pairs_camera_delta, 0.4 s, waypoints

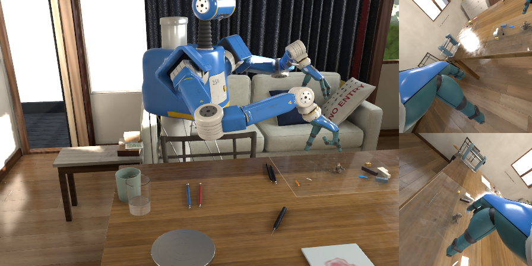R 450 56 1269, 0 93 37, 100 3 -9, 71, tips 15 -12 123, 15 105 124, 6 44 75. L 525 -177 1620, 0 93 37, -87 -18 45, 96, tips 15 12 123, 21 -106 124, 4 -106 125. Base. Camera 611, 0 -93 -37

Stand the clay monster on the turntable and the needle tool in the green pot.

R: position x=+9 y=+2 z=-2 rotation rx=+0.0 ry=-2.6 rz=-0.9 grip=-24 thumb thumb_x=+0 thumb_y=+18 thumb_z=+1 index index_x=+0 index_y=-18 index_z=+2 middle middle_x=+0 middle_y=+0 middle_z=-1 | L: position x=+0 y=+0 z=+0 rotation rx=+0.0 ry=+0.0 rz=-0.1 | base forward=+0 left=+0 turn_left=+0.0
